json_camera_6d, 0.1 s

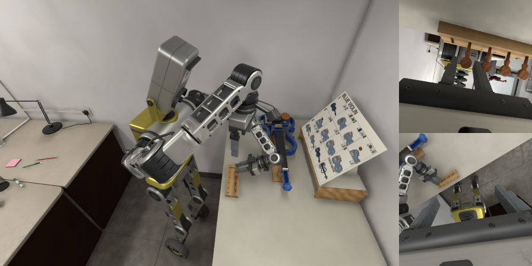R 133 22 618, 9 75 66, -47 62 -63, 110. L 208 192 1071, -82 31 48, -17 67 -73, 31. Base. Camera 931, -9 -75 -66
{"right": {"position": [0.133, 0.022, 0.618], "rotation": [0.880, 0.252, -0.403, -0.467, 0.617, -0.634], "gripper": 0.110}, "left": {"position": [0.208, 0.192, 1.071], "rotation": [0.541, 0.680, 0.494, -0.174, 0.666, -0.725], "gripper": 0.031}, "base": [0.000, 0.000, 0.000]}

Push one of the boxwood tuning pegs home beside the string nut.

{"right": {"position": [0.133, 0.022, 0.618], "rotation": [0.880, 0.251, -0.403, -0.467, 0.617, -0.634], "gripper": 0.110}, "left": {"position": [0.208, 0.192, 1.071], "rotation": [0.542, 0.680, 0.494, -0.174, 0.666, -0.726], "gripper": 0.000}, "base": [0.000, 0.000, 0.000]}
